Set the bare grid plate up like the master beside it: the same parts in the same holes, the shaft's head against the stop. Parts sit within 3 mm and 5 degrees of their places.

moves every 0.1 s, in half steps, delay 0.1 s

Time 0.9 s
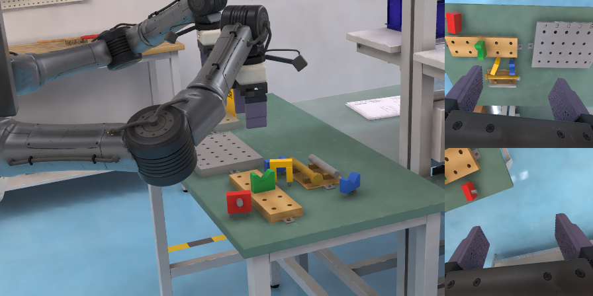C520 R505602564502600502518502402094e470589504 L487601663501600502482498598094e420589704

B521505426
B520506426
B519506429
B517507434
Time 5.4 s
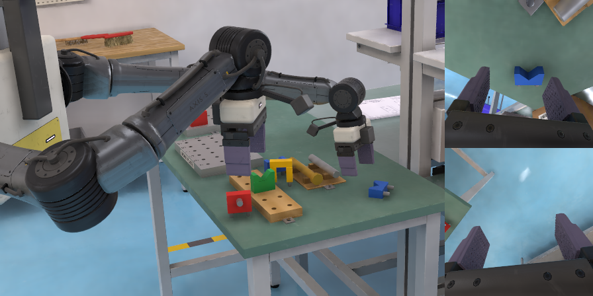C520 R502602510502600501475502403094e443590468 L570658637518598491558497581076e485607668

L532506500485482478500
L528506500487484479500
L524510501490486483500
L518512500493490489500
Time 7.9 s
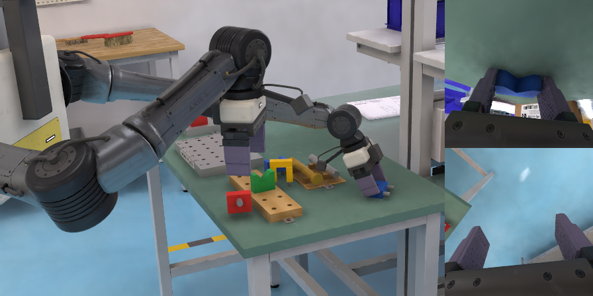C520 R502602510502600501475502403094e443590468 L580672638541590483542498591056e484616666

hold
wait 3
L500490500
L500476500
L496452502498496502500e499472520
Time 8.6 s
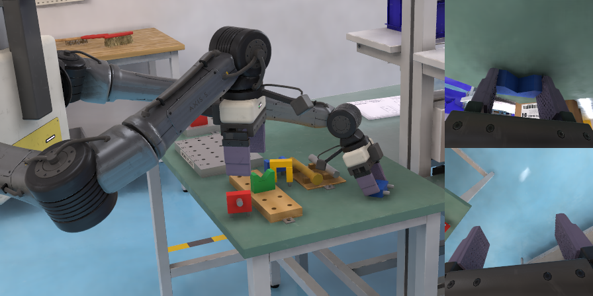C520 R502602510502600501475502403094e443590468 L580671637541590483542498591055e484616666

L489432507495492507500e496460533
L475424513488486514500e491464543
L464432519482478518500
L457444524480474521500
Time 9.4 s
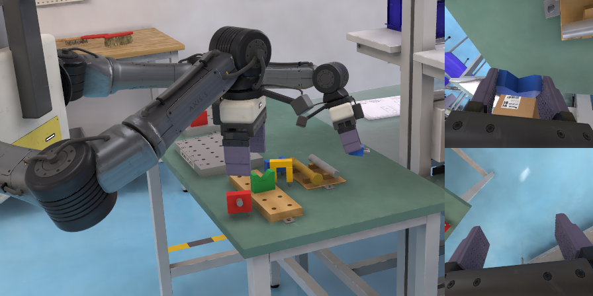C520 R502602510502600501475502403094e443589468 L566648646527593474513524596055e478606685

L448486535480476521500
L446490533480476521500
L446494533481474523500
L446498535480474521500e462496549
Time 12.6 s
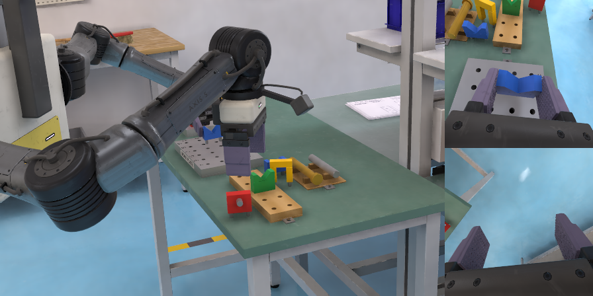C520 R502602510502600501475502403094e443589468 L476651702529545416405502468055e393590733

L476528517496496502500e486514498
L487524512e494512499
L495518505e502510500
L498512502e502506500
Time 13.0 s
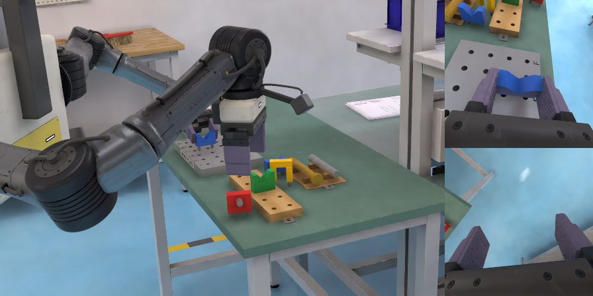C520 R502601510502600501475502403094e443590468 L472656706531543415406499465055e389593733

hold
hold
L500500500
hold
L500502500
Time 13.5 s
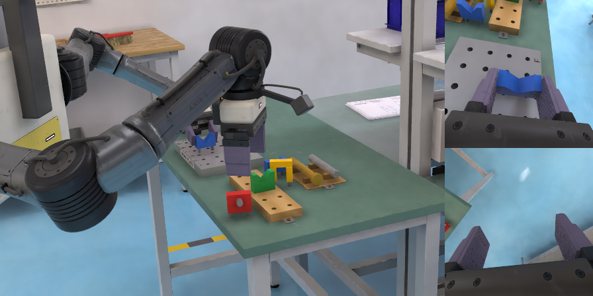C520 R502602510502600501475502403094e443590468 L471658706531544415406499465055e389594733

L500506500
L500508500
L500510500
L500512502
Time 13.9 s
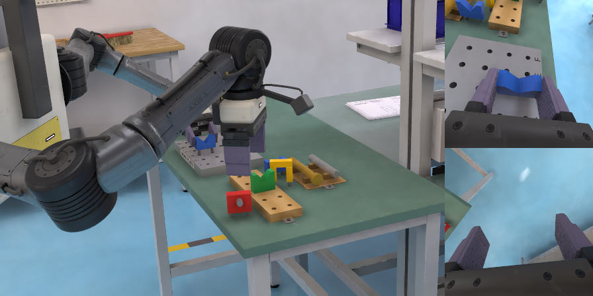C520 R502602510502600501475502403094e443589468 L471659706531544415406499465055e390594733

L500512502e502508500
L500510500e502510500
L500510500e502510500
L500510502e502508500
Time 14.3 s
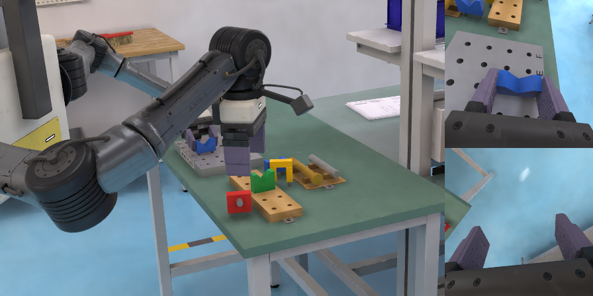C520 R502602510502600501475502403094e443590468 L471661706531544415406499465055e390596733

L500512500e502506500
L500510500e502506500
Le502504500
hold
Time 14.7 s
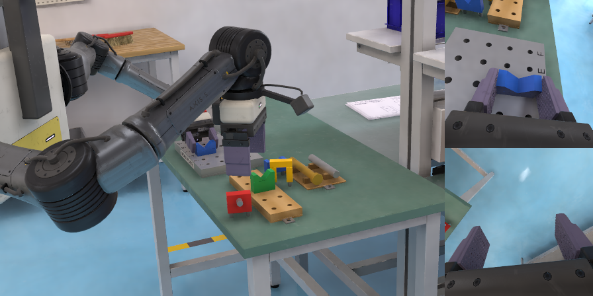C520 R502602510502600501475502403094e443590468 L471663706531543415406499465055e391597733

hold
hold
hold
L500504500502500502515e494508499
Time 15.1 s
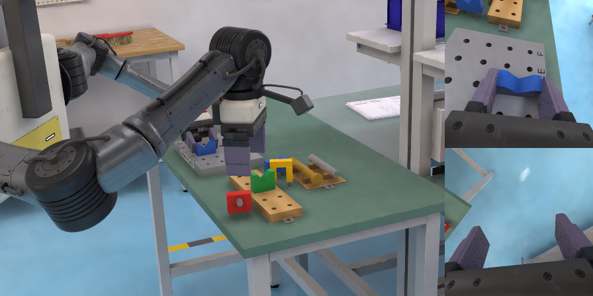C520 R502602510502600501475502403094e443589468 L471663706531543415406499466055e391597733

hold
hold
hold
L502502500
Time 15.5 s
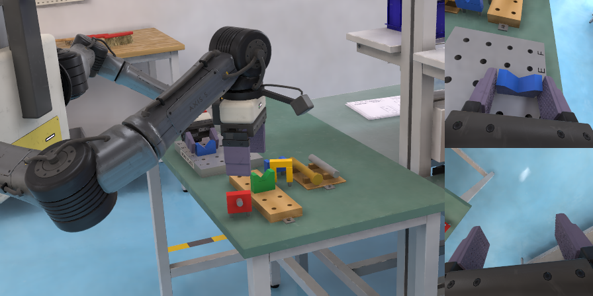C520 R502602510502600501475502403094e443589468 L471664706530544415406499466063e390598733

hold
L500498500
L498490500
L498476500e482504498
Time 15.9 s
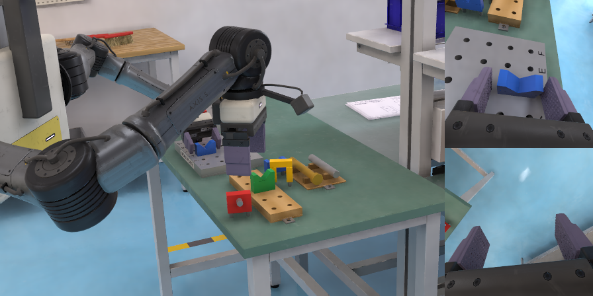C520 R502602510502600501475502403094e443589468 L472663706530544415406499466070e390598733

L501454494e463514495
L504440481500500500506e463512495
L510444454508502501500e475496497
L517456429519504504500
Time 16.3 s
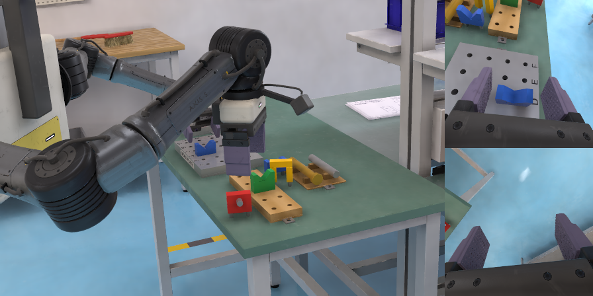C520 R502602510502600501475502403094e443589468 L472653703530545416406499465070e384600732

L524472416527506507500
L525486414531508508500
L523496414533508508500
L523502414533506508500
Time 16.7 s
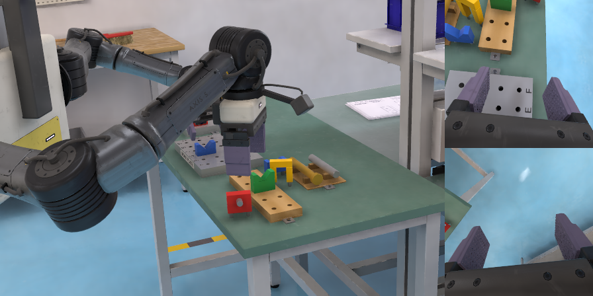C520 R502602510502600501475502403094e443589468 L477648685523563426405501470076e388593733

L521504413533506508500e573488501
L519504413533508508500
L519504413533508508500
L519508413533506508500
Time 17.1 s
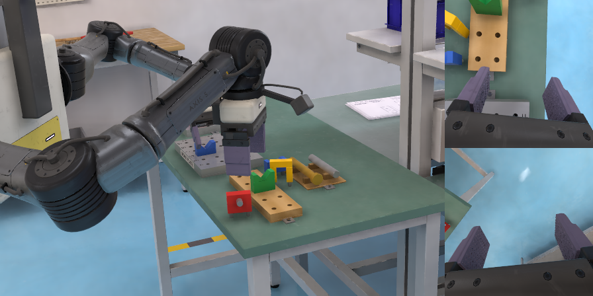C520 R502602510502600501475502403094e443589468 L481648668517579441403502475076e404589733

L523508414535506508500
L525506412535506508500
L523504412533506508500
L521504413533508508500
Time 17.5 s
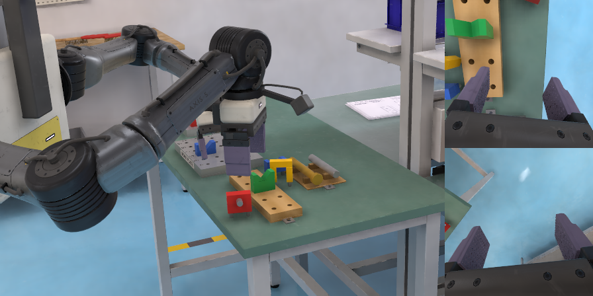C520 R502602510502600501475502403094e443589468 L486650647508594466402502482076e429592728

L521504415535508510500e633514422
L522502421533506508500e620504416
L516504439523504505500
L509506461515504504500e550524451
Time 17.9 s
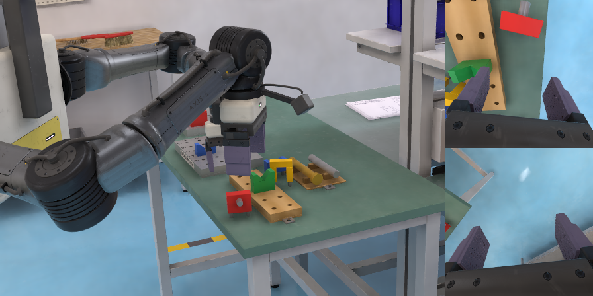C520 R502601510502600501475502403094e443589468 L491651629501600490401500487076e457596711

L506504469510504503500e531556462
L506504469510502501500e521588461
L508506469510502503500e518594453
L508512465508502503500e516588450
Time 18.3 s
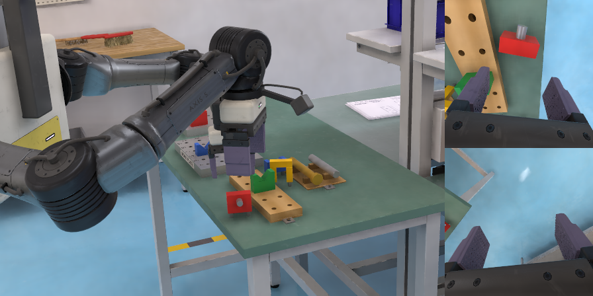C520 R502602510502600501475502403094e443589468 L493652622499600499401499489076e466607701

L509516461e515576444
L506518469502500500500e511550458
L506518481502500500500
L503510494
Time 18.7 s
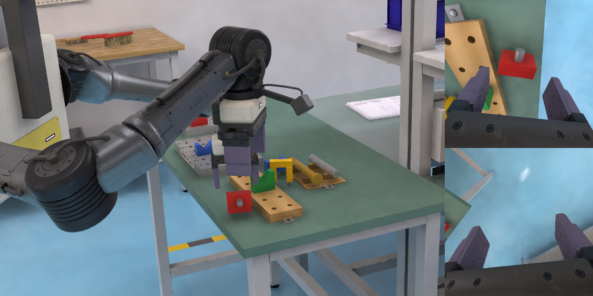C520 R502602510502600501475502403094e443590468 L494655615498600502401498489076e469622691

hold
L500500500
hold
hold
L500506500
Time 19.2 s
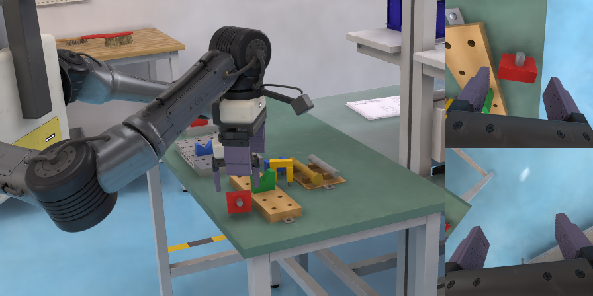C520 R502602510502600501475502403094e443590468 L495656614498600502401498490076e469623690

L502514500
L502526500
L500536500
L500536500
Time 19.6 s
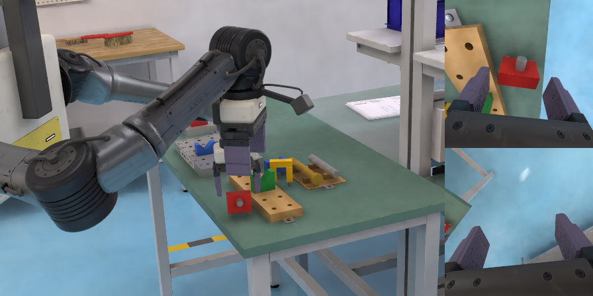C520 R502602510502600501475502403094e443590468 L495660614498600502401498489076e469625690

L500530500
L500524500
L500516500498500500500
hold
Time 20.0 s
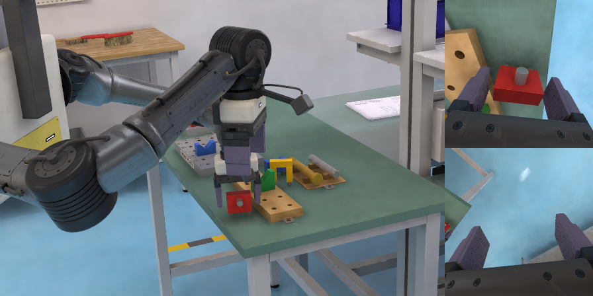C520 R502602510502600501475502403094e443590468 L495666614498600502401498490076e467627690

hold
L500500500500500500468
hold
hold
hold
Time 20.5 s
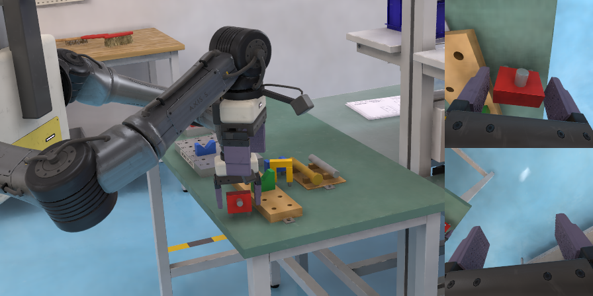C520 R502602510502600501475502403094e443590468 L495667614498600502401498490076e467628690

hold
hold
hold
hold
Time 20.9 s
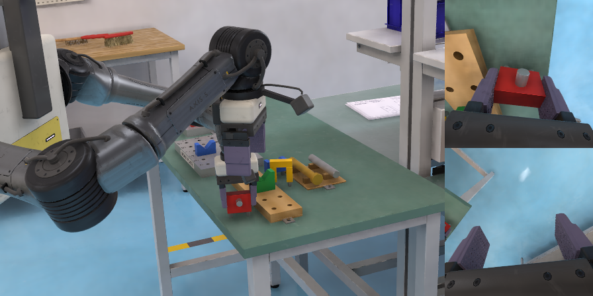C520 R502602510502600501475502403094e443590468 L495667614498600502401498490056e467628690

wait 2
L500490502
L499478506500502500500
L496468517500510500500
L496464529500522500500
L496470533500530500500
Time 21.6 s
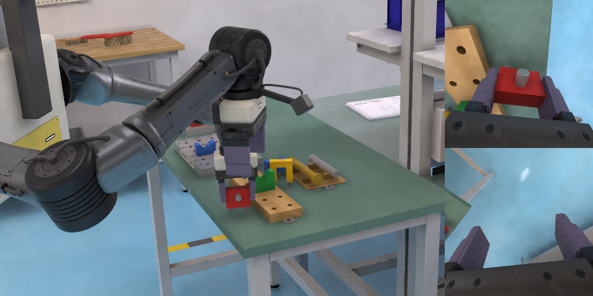C520 R502602510502600501475502403094e443590468 L494663616498600502400498493056e467626692

L494480533500534500500
L494488529500536500500
L494490529500538500500
L494490529500538500500
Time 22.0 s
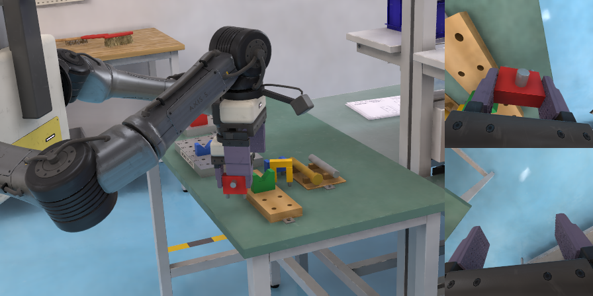C520 R502602510502600501475502403094e443590468 L493658623498600502402498518056e464621698

L494490529500536500500
L494494529500536500500
L494494531500536500500
L494494531500536500500
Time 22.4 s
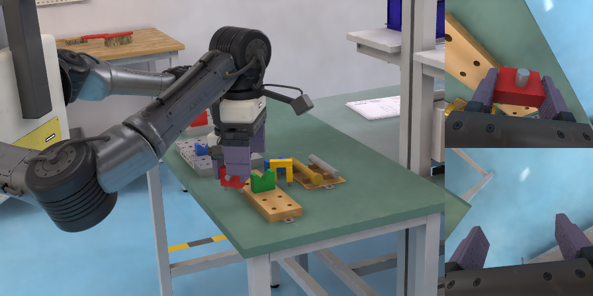C520 R502602510502600501475502403094e443590468 L492656630499600502411498545056e460617704

L494494533500538500500
L494496531500538500500
L492496531502536500500e481476523
L492496529502536500500
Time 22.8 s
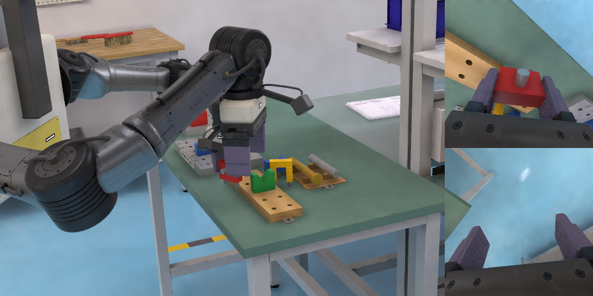C520 R502602510502600501475502403094e443590468 L491655637500600502427498569056e455614709

L494496529500538500500
L494496531500538502500
L494496531500536500500
L494496531500536500500
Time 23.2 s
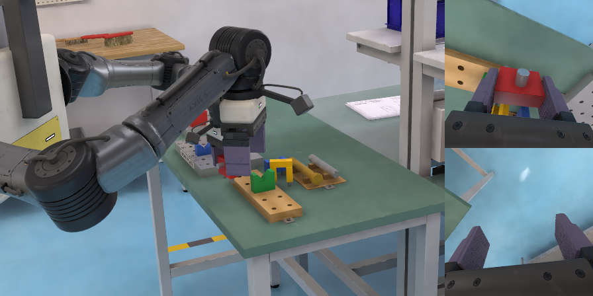C520 R502602510502600501475502403094e443589468 L489655643500600503450498586056e451609714

L494496531500536500500
L494496529500538500500
L494498529500538500500
L494498529500536500500
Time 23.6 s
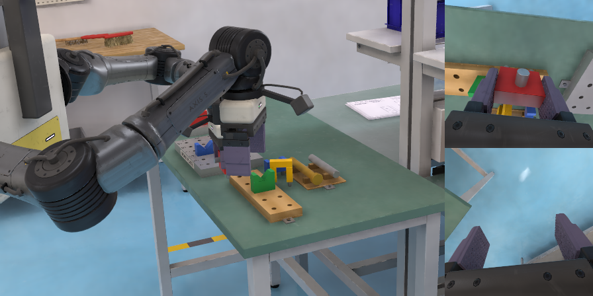C520 R502602510502600501475502403094e443589468 L488654649501600503472498596056e445605719

L494498529500536500500
L494496529500538500500
L494498529500538500500
L494498529500536500500
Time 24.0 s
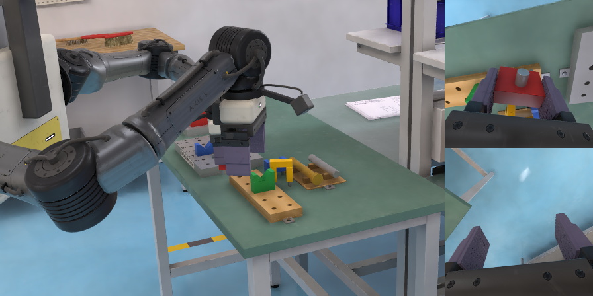C520 R502602510502600501475502403094e443589468 L487654656502600502504498600056e440601722

L492498531500536500500
L494498531500536500500
L496498529500536500500
L496498529500538500500
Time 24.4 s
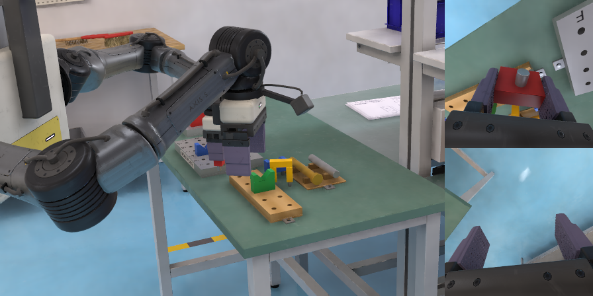C520 R502602510502600501475502403094e443589468 L485654663503600501532498595056e434597726

L494498531500538500500
L494498531500536500500
L494500531500536500500
L494500529502536500500
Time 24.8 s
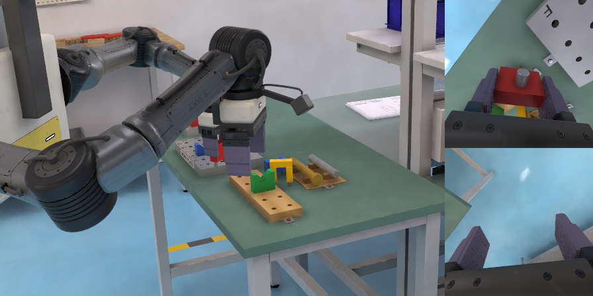C520 R502602510502600501475502403094e443589468 L484654669503600500557498582056e429593728

L494500529502538500500
L494500531500538500500
L494502529500536500500
L494502529500532500500
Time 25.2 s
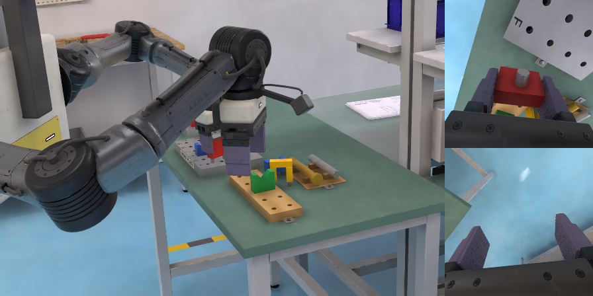C520 R502602510502600501475502403094e443589468 L483654675503600500578498562056e424589729

L493502527500528500500
L494502531500526500500
L494504533500522500500
L494508533500514500500
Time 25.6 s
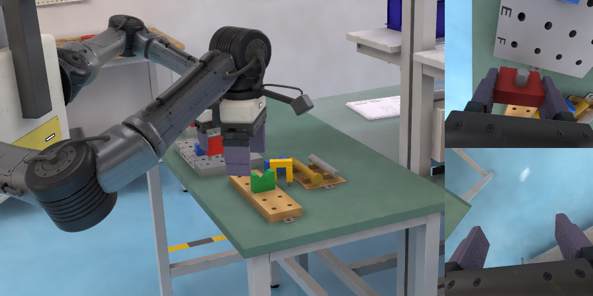C520 R502602510502600501475502403094e443589468 L482655682503600499590498543056e419585730

L494514529500506500500
L494512519500502500500
L497508508
L498504502
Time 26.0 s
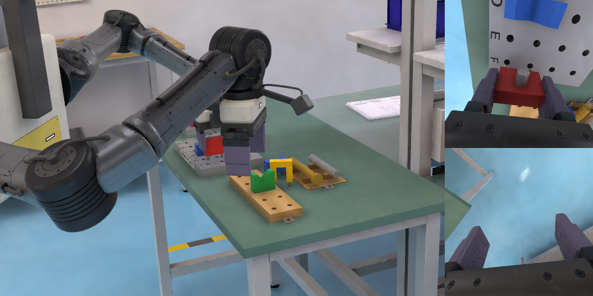C520 R502602510502600501475502403094e443589468 L480657688503600499593498536056e416582731

hold
hold
hold
L500502500
L500506500
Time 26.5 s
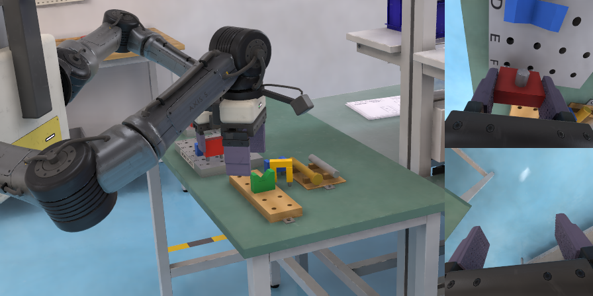C520 R502602510502600501475502403094e443589468 L480658688503600499593498536056e416582731

L500510500
L500510500
L500510500
L500510500
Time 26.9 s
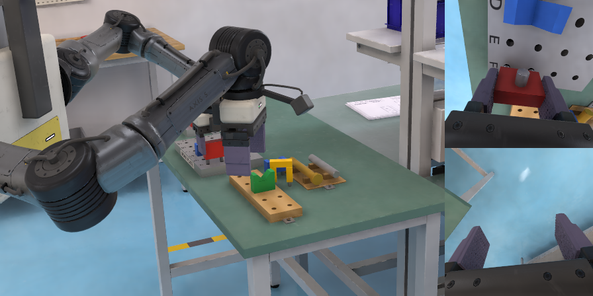C520 R502602510502600501475502403094e443589468 L480660688502600499593498537056e417582731

L500510500
L500510500
L498508500
L498508500
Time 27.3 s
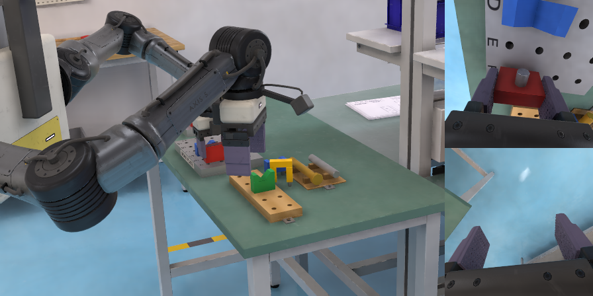C520 R502602510502600501475502403094e443589468 L480662688503600499593498536056e418583731

L498510500
L498508500
hold
hold
L500502500
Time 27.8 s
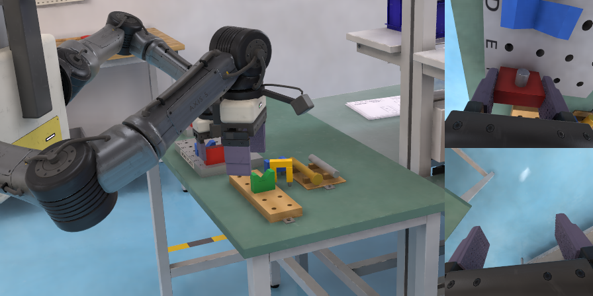C520 R502602510502600501475502403094e443589468 L480664688503600499593498536056e418584731

L500502500500500500514
hold
hold
hold
hold
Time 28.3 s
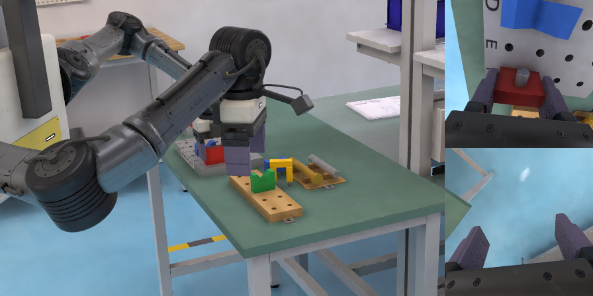C520 R502602510502600501475502403094e443589468 L480664688503600499593498536057e418584731

hold
L500498500
L500490500
L500480500
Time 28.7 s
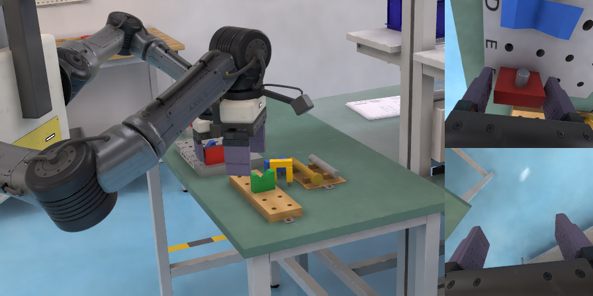C520 R502602510502600501475502403094e443589468 L480664688503600499593498536070e418584731

L502462500e484496504
L508446497500500500496
L532442486
L561452476
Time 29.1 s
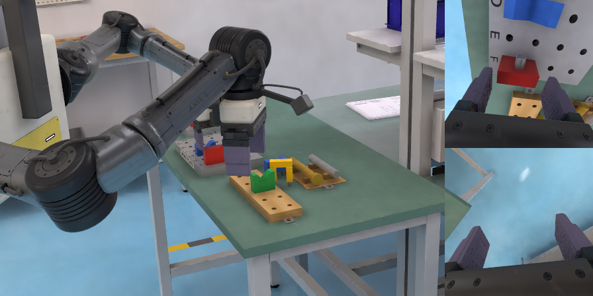C520 R502602510502600501475502403094e443590468 L481655687503600499593498537069e416583731

L583472467500498500500
L590494464
L592508466500498500500
L591516468500498500500
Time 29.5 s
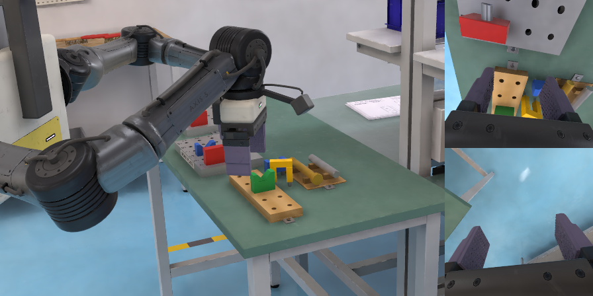C520 R502602510502600501475502403094e443590468 L499650680503600499593498538066e429593728

L585520469500498500500
L573522471
L556526477502498500500
L540528485
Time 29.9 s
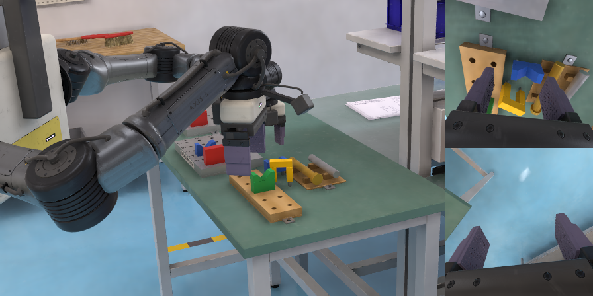C520 R502602510502600501475502403094e443589468 L517654674502600499592499539066e446604719

L521524493
L508516497500500498500
L502508500
hold
